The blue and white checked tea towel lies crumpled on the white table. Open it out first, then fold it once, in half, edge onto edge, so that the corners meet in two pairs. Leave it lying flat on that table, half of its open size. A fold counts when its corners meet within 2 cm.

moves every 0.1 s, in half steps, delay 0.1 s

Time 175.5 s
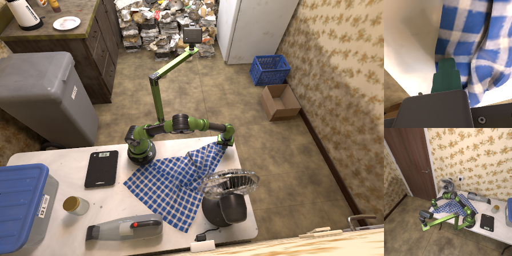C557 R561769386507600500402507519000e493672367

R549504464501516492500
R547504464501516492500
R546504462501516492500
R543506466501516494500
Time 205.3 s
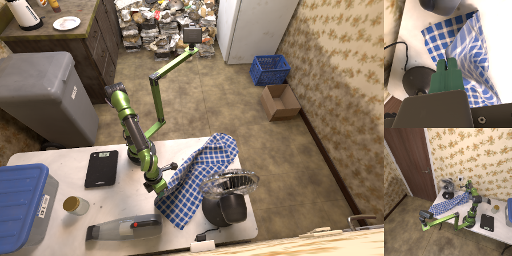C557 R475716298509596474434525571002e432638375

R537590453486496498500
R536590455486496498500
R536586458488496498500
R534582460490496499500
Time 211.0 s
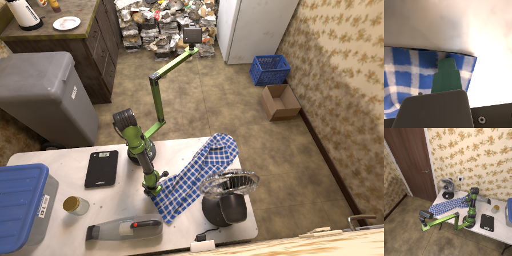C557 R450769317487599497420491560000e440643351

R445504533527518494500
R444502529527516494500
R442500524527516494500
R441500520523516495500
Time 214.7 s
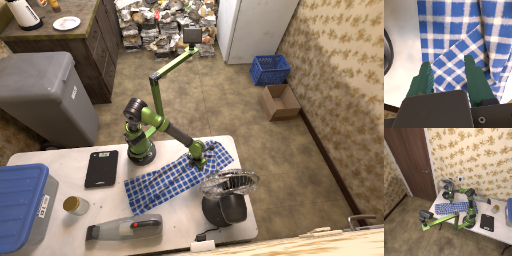C557 R521745348506600499431505572043e457645360

R622528527
R612532521498500498503
R571524512
hold
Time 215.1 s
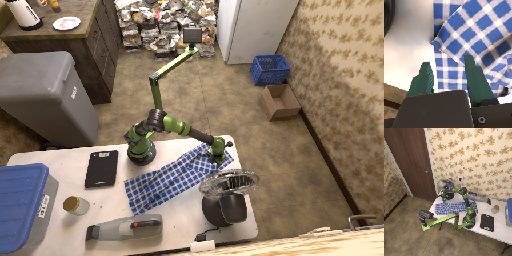C557 R542750353506600498431506572043e472653358

R505502497
hold
hold
hold
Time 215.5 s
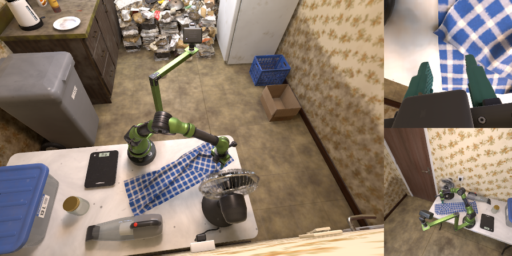C557 R546751353507600498431506572046e474655357

hold
hold
hold
R502500498
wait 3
R489540480498506502496e508512483
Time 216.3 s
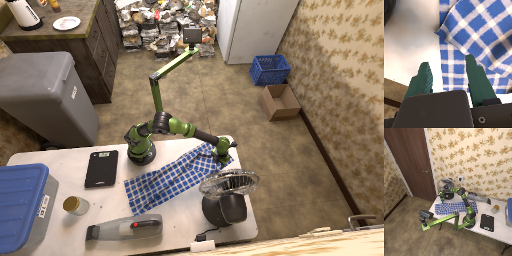C557 R546751353507600498431506572046e475655357

R479576465495510503500
R480580471497508504500
R492558485498504502500
R497540495
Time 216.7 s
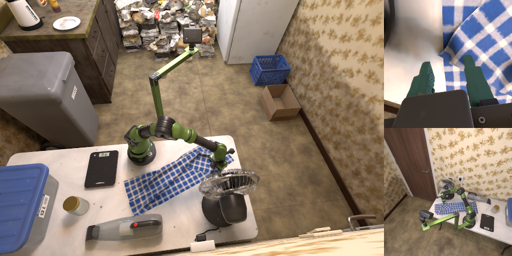C557 R543763348505600495434507575042e478659354

R498524500500500500487
R495512505
R493504509500500500490
R490500511500500500490
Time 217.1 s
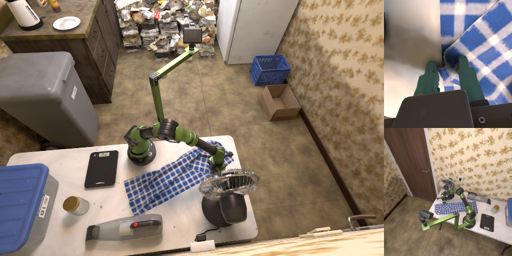C557 R542769348504600495435507576022e480661354

R490502511500500500495
hold
R497500504
hold
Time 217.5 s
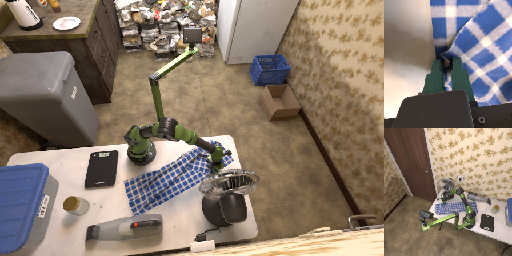C557 R541769350505600495435507576014e480660354

R500500500500500500493
R500500500500500500493
R500500500500500500495
hold
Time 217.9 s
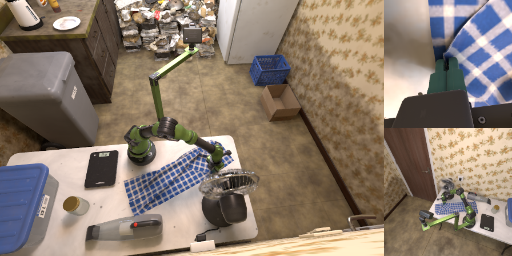C557 R540769350504600495435507576005e480660355

hold
hold
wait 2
R500488500
R500464500
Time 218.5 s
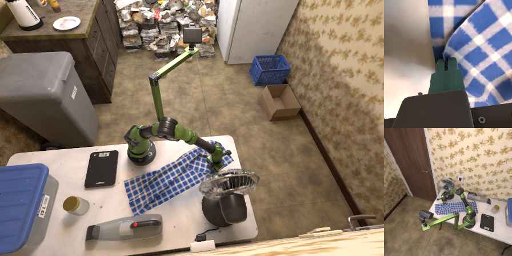C557 R540769350504600495435507576003e479660355

R498446502
R498442502
R498456502
R500478502
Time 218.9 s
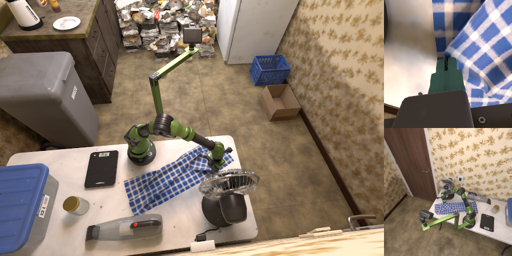C557 R540759350505600495435507576003e475656356

hold
R500500500
hold
hold
R505460505500492500500
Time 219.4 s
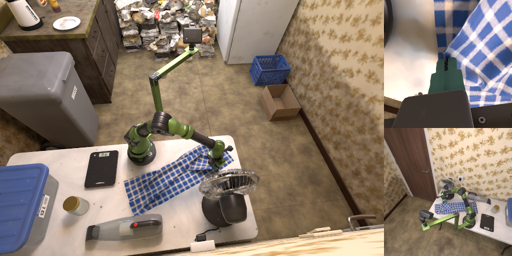C557 R540757350504600495435507576003e474655357

R511418512500484500500
R512398518500482498500
R511402522500482500500e470480510
R512408528500480500500
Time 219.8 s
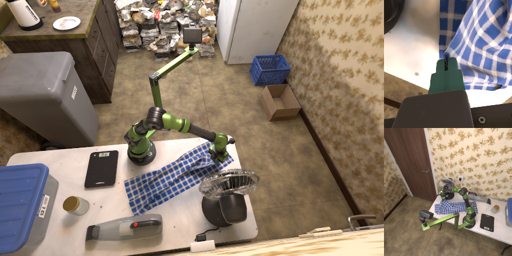C557 R542740353506600496427507568003e469651359

R512414534500476500500
R512420544502476500500
R512426548502476500500
R511430550502476500500
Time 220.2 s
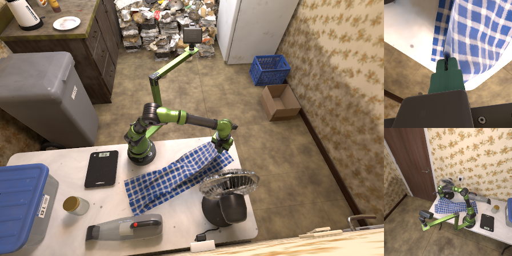C557 R544722361506600497417507555003e465648362

R512434548500478500500
R508458531500486500500
R503486510
hold
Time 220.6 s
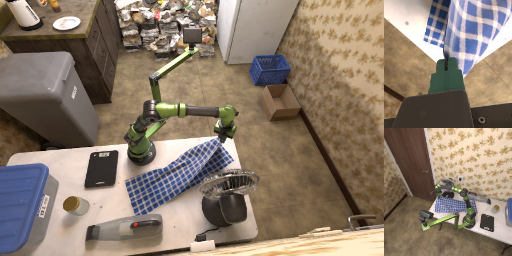C557 R546711369506600498411507544003e465647365

hold
hold
hold
hold
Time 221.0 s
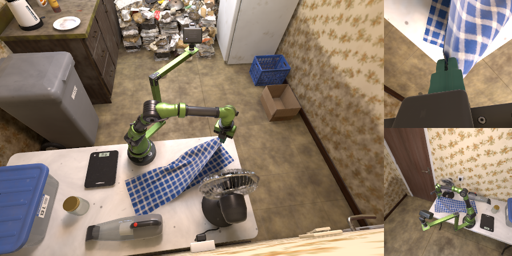C557 R546711369506600498411507544003e465647365

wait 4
R497502504
R490514527500496500500
R481530550500494500500
R477538562500492500500
R480540560500492500500
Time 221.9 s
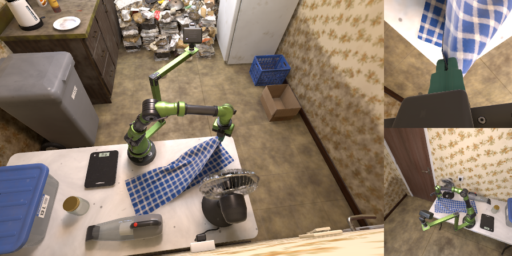C557 R544714374507600498410507542003e464647367

R492548547500492500500
R506558527500490500500
R524562505500490500500
R536562487500490500500
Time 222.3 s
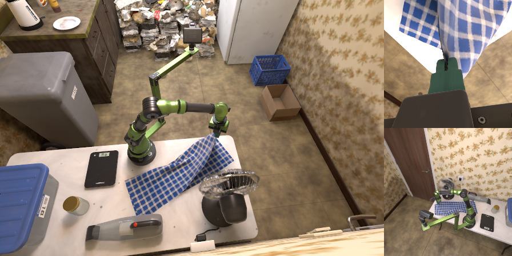C557 R543726384506600499407506535003e467648368

R541560477500490500500
R542558473498492498500
R542558473498494498500e545538478
R540560473500494500500
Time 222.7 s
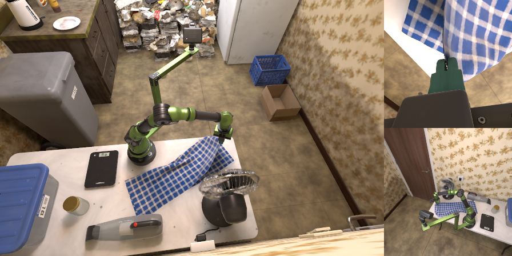C557 R552739380507600498405507530003e478656364

R538560473
R536556475
R522536485
hold
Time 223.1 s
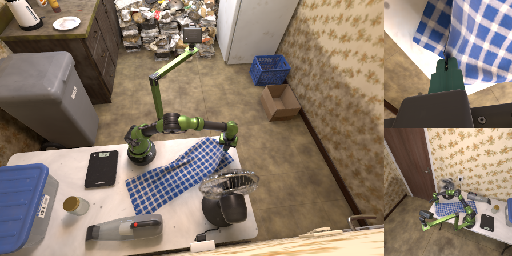C557 R559750375506600499404506528003e485663362

hold
hold
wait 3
R500498500
hold
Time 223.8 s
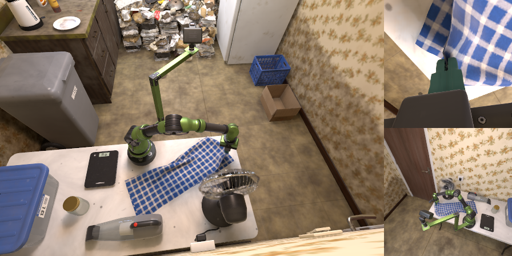C557 R560752374506600499404506528003e486664361

hold
hold
R509514495
R518528488
R518534486
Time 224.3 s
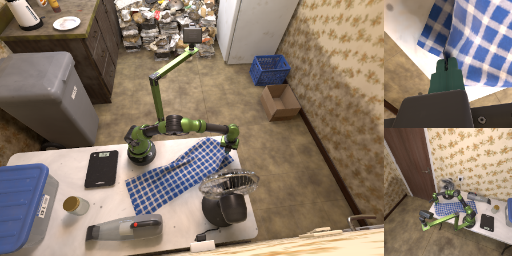C557 R561754373506600499404506528003e488666361

R518534486
R516536486
R514536486
R512536486498500498500
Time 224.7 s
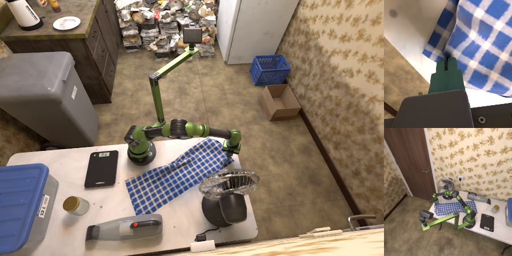C557 R565762370506600499404506528003e492671360

R510534487
R505522493
R503508496
hold
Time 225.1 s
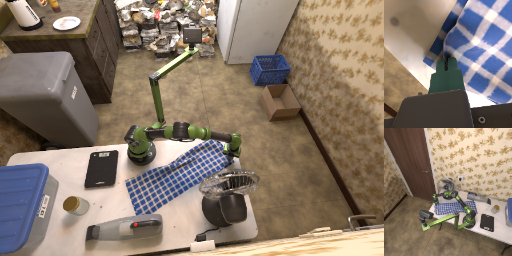C557 R566767368507600498404507528003e493674360

hold
hold
R494506497502500502500
R491512495501500504500
R492514497
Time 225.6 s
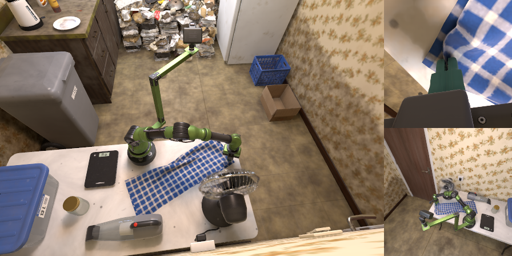C557 R566768368506600499404506528003e493674359

R498510498
R508506489500502500500
R515502478500506500500
R516502472500508500500
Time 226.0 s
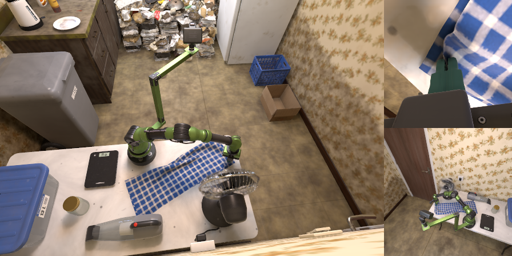C557 R566769366505600499404505529003e494676359

R516502472500508500500
R518502470500508500500
R518500472500508500500
R510494483
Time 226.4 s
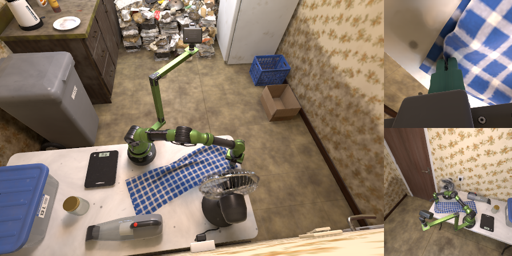C557 R570769359505600499407505536003e496680357

R503488494498502500511
R500488500
hold
hold
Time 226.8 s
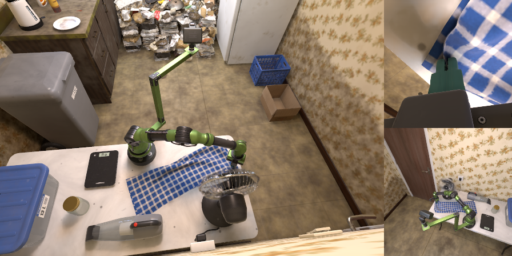C557 R570767359505600498407505537007e496680357

hold
hold
R502498500500498500516
R508494497
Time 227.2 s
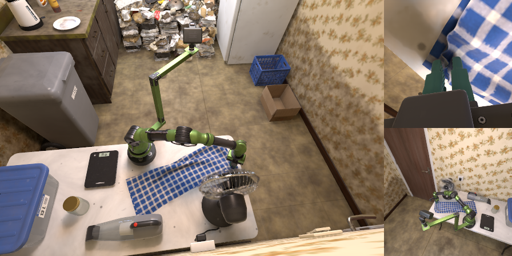C557 R570767359505600498407505536021e496680357

R513486496
R509470495
R504456501500500500509
R503448508e490482501
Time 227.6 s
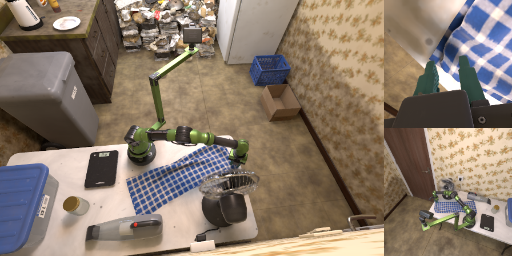C557 R572763358505600498407505536037e496680358

R502450518500500500511
R501452522
R500456526
R500474516
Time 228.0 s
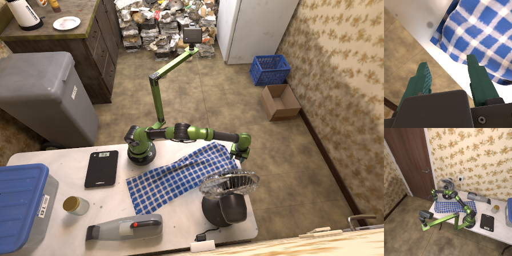C557 R573751362505600498407505536050e494675360

hold
R500500502
hold
R492500499
R456494486500498500500
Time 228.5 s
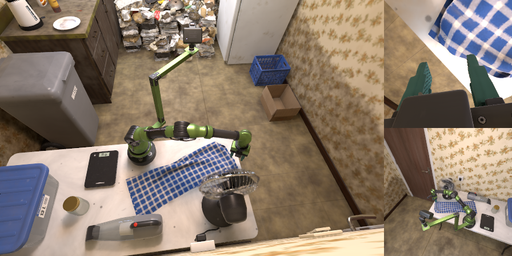C557 R572750363505600498407505536050e494675361

R413486474500494500500
R389480467498492500500
R383482468498492500500
R384482466498492500500
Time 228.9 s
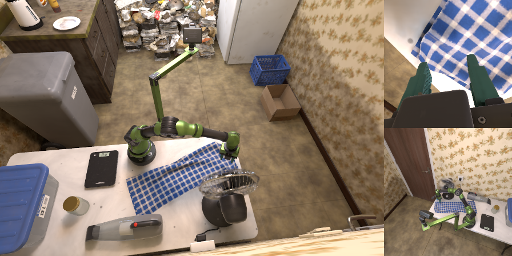C557 R551747357506600497405506531050e477657356

R384484464498492502500
R384486460498492502500
R385490454498492502500
R386492448495490503500
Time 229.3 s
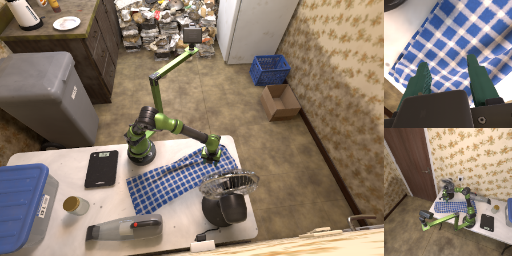C557 R527744348506600496403507525050e457645358

R389494444491488505500
R391498439487486504500
R394500435487486504500
R394502431487486504500
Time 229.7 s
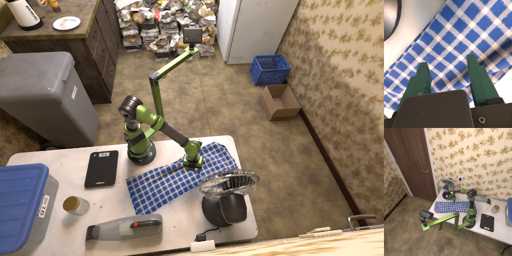C557 R506743338505599489402507516050e446641364

R397504429487486504500
R397504429487488506500
R397506429487488506500
R399508430487486504500
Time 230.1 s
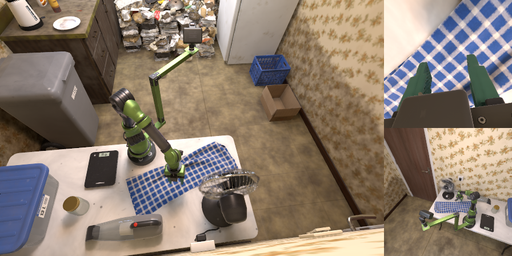C557 R484744323503598481400505506050e436639371

R399512430487486504492
R399518430485486504500
R399522428485488504486
R401526430485488504500
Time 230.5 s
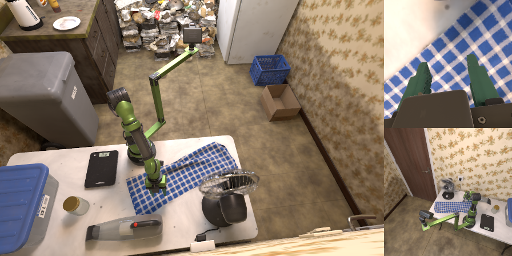C557 R460748306504596471400502495043e433638372

R404526432485488504500
R436518455490492503500
hold
R497500495498500502500
